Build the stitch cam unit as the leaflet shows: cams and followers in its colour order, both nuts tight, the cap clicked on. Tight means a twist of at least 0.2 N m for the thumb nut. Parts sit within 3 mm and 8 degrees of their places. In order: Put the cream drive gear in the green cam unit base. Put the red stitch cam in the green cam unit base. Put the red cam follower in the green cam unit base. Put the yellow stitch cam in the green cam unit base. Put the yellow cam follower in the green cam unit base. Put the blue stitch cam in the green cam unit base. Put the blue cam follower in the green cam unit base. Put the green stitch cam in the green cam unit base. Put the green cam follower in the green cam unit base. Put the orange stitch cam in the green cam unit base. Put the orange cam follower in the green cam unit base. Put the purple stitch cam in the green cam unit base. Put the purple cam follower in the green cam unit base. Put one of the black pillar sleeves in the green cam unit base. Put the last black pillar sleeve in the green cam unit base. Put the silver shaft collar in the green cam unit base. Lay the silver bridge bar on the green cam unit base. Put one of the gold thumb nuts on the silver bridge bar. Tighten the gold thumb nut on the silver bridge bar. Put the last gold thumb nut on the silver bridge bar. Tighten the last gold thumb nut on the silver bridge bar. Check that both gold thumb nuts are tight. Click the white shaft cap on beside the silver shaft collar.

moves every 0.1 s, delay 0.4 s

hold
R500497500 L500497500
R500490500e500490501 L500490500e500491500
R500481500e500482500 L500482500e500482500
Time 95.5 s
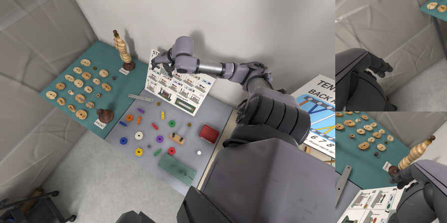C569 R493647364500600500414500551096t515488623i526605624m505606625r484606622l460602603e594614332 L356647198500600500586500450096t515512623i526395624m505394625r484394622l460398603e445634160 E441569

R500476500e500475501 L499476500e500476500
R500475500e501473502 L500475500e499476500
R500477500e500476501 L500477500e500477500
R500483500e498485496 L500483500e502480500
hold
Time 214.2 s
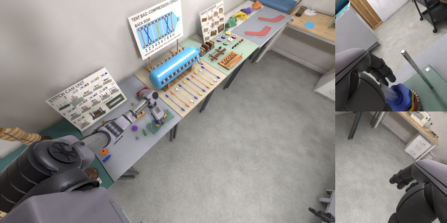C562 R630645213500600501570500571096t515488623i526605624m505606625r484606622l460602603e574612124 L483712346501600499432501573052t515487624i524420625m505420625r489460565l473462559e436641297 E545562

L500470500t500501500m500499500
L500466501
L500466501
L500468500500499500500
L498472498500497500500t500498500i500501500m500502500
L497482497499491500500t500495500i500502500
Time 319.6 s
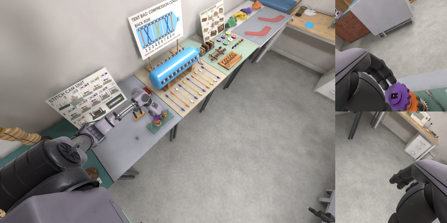C562 R630645213500600501570500571096t515488623i526605624m505606625r484606622l460602603e574612124 L482697346499600499406500534043t515483624i523424625m505426625r488457556l472459551e414638293 E545562

L500508500
L500509500
L500509500
L500509500
L500506500
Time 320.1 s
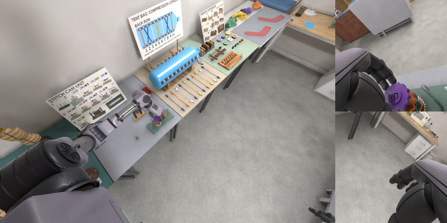C562 R630645213500600501570500571096t515488623i526605624m505606625r484606622l460602603e574612124 L483701346499600499406500534043t515482624i523424625m505426625r488457556l472459551e417640292 E545562

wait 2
Lt500494500i500503500m500502500
Lt500499500i500500501m500500501
Lt500501500i500499500m500499500
hold
Lt500501500i500499500m500499500
Lt500501500i500498500m500498500
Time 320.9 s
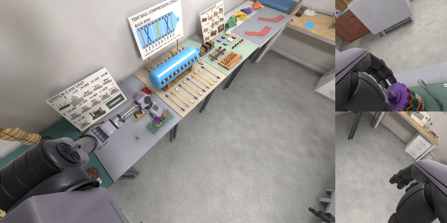C562 R630646213500600501570500571096t515488623i526605624m505606625r484606622l460602603e574612124 L483705346499600500406500534043t515483624i523424625m505426625r488457556l472459551e419641291 E545562

Lt500504500i500496500m500496500
Lt500503500i500497500
Lm500496500r500502505l500502504
Li500499500r500501505l500501504
Lr500501505l500501504
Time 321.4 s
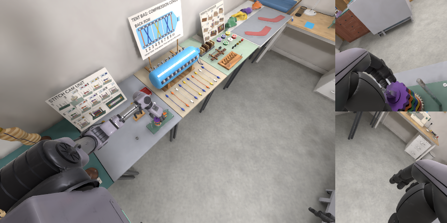C562 R630645213500600501570500571096t515488623i526605624m505606625r484606622l460602603e574612124 L483705346499600499406499534049t515486624i523421625m505423625r488457556l472459551e419641291 E545562

Lr500501505l500501504
Lr500501505l500501504
Lr500501504l500501503
hold
L500496500
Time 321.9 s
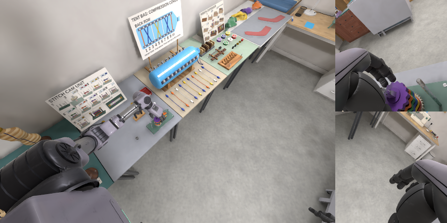C562 R630645213500600501570500571096t515488623i526605624m505606625r484606622l460602603e574612124 L483705346499600499406499534054t515488624i524419625m505419625r488459561l473461555e419641291 E545562

L500489500
L500479500
L500471499
L498468498t500499500i500501500m500501500
L493468496499502500500
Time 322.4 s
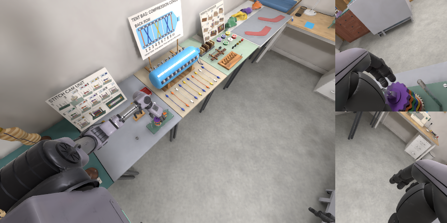C562 R630645213500600501570500571096t515488623i526605624m505606625r484606622l460602603e574612124 L483703346499600500406499534054t515488624i524419625m505419625r489460566l473462559e418640291 E545562

L484477490499506500500t500496500i500503500m500503500
L472488483500510500500i500501500m500501500
L464498479500512500500t500492500i500504500m500503500r500500498l500500499
L463501479500513500500t500499500i500503500r500500501l500500501
L465503481499512500500t500497500i500505500m500504500r500500501
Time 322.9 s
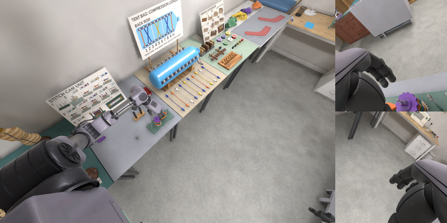C562 R630645213500600501570500571096t515488623i526605624m505606625r484606622l460602603e574612124 L481690345499600499407499536053t515487624i524420625m505420625r489460566l473462559e410636294 E545562

L464507482499511500500t500497500i500505500m500504500r500500501
L462513484499509499500i500505500m500504500
L459520487500507500500t500497500m500504500
L458524489500506500500t500501500i500501500m500500501
L459525490500506500500t500496500i500502500m500502500r500500499l500500499
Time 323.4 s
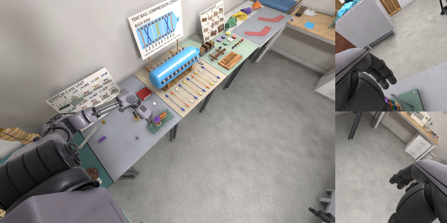C562 R630645213500600501570500571096t515488623i526605624m505606625r484606622l460602603e574612124 L462689334499600500417499556041t515481624i523426625m505425625r489460566l473462560e388619296 E545562

L461524490500506500500t500500501i500501500m500501500r500501500
L460525490500505500500t500497500i500502500m500504500r500500501
L460522490500504500500t500497500i500502500m500502500r500499500
L461516491500503501500t500498500i500501500m500501500r500499500l500500501
L459513491t500497500i500501500m500501500
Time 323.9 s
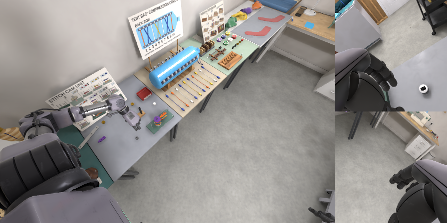C562 R630645213500600501570500571096t515488623i526605624m505606625r484606622l460602603e574612124 L443699328499600500424499564034t515478624i523430625m505428625r489460566l473462559e380611295 E545562

L459511491499501500500t499500500i500499500
L460511491t500501500
L461510491500501500500t500501500
L461510491
L461509492i500501500
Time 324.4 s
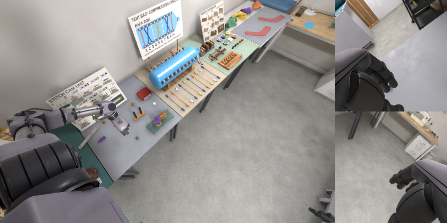C562 R630645213500600501570500571096t515488623i526605624m505606625r484606622l460602603e574612124 L422709323499600500427499569029t515475625i522431625m505431625r489459566l473462560e376606293 E545562

L463508493
L466505494
L469504495
L470503495500501501500
L471504495
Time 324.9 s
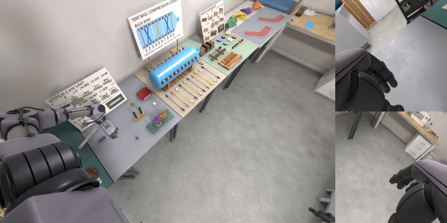C562 R630645213500600501570500571096t515488623i526605624m505606625r484606622l460602603e574612124 L400714318500600500428500569029t515476624i522431625m505431625r489459566l473462560e372601292 E545562

L471504495
L477505496
L488506498
L498506499
hold
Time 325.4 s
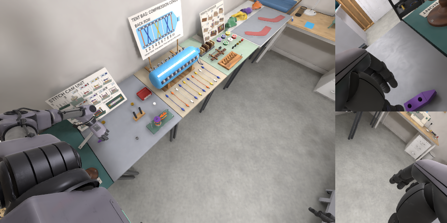C562 R630645213500600501570500571096t515488623i526605624m505606625r484606622l460602603e574612124 L386716316499600500428499570029t515476624i522431625m505431625r489459566l473462560e372601291 E545562

L500501500
hold
hold
L500505500
L500511499
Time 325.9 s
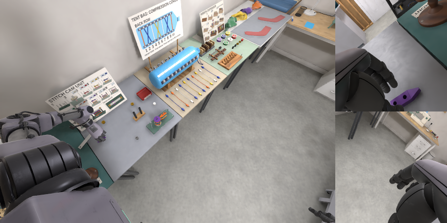C562 R630645213500600501570500571096t515488623i526605624m505606625r484606622l460602603e574612124 L382718315499600500429499570029t515476624i522431625m505431625r489459566l473462560e372604289 E545562

L501514499500499500500
L501512499
L501508500
hold
hold
hold
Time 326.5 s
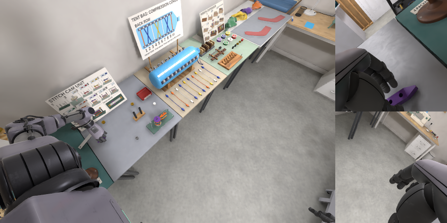C562 R630645213500600500570500571096t515488623i526605624m505606625r484606622l460602603e574612124 L382722315499600500428499569029t515476624i522431625m505431625r489459566l473462560e374609287 E545562

Lt500496500i500503500m500504500
Lt500495500i500505500m500505500
Lt500495500m500505500
Lt500495500i500505500m500505500
Lt500496500i500505500m500505500
Lt500495500i500505500m500505500
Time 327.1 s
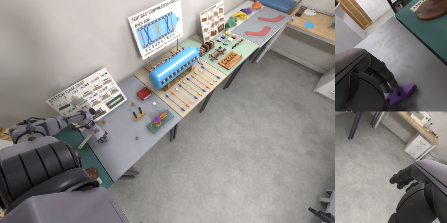C562 R630645213500600501570500571096t515488623i526605624m505606625r484606622l460602603e574612124 L382724314499600500428499569028t515475625i522432625m505432625r489459566l473462560e375611286 E545562

Lt500499500i500501500m500501500
Lt501494498i500502499m500502498r500500499l500500499
Lt501490497i500504499m500504498r500500497l500500497
Lt501487496i500505498m500506497
Li500506498r500500497l500500497
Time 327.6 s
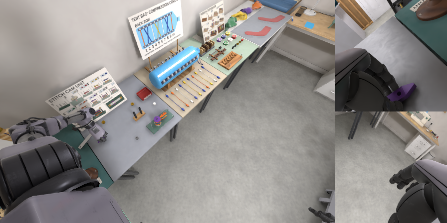C562 R630645213500600501570500571096t515488623i526605624m505606625r484606622l460602603e574612124 L382724314499600500428499569015t515469625i522439626m505439626r489459566l473462560e375611286 E545562

Li499507498m500506498r500500497l500500498
Ll500500498
Lr500500497l500500498
hold
Lr500499497l500499498
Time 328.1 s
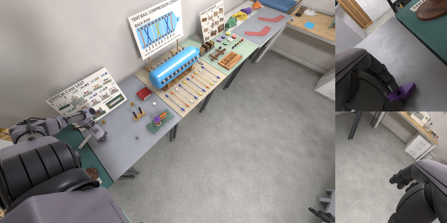C562 R630645213500600501570500571096t515488623i526605624m505606625r484606622l460602603e574612124 L382724314499600500428499569014t515468624i522439625m505439625r489459562l473462556e375611286 E545562

hold
hold
Lr500499498l500499498
hold
hold
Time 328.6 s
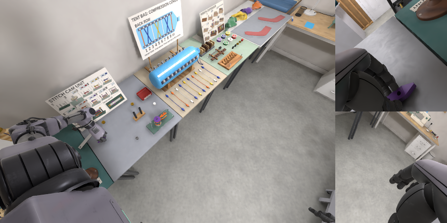C562 R630645213500600501570500571096t515488623i526605624m505606625r484606622l460602603e574612124 L382724314499600500428499569013t515468624i522439626m505440626r488459558l473461553e375611286 E545562

L499496500
L500492500
L500489500
L500490500
L500490500
L500490500
hold
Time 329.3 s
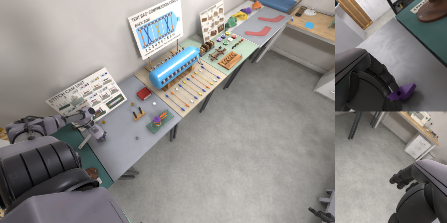C562 R630645213500600501570500571096t515488623i526605624m505606625r484606622l460602603e574612124 L382722315499600500428499569013t515468624i522439626m505440626r488458556l472460551e374609287 E545562

hold
hold
hold
L508498502
L517496503
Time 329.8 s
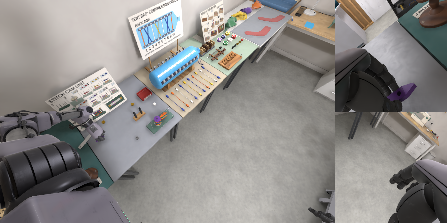C562 R630646213500600501570500571096t515488623i526605624m505606625r484606622l460602603e574612124 L382717314499600500428499569013t515468624i522439626m505440626r488458556l472460551e372602289 E545562

L529493505
L537491506
L544490509
L544490510500501499500
L545489509
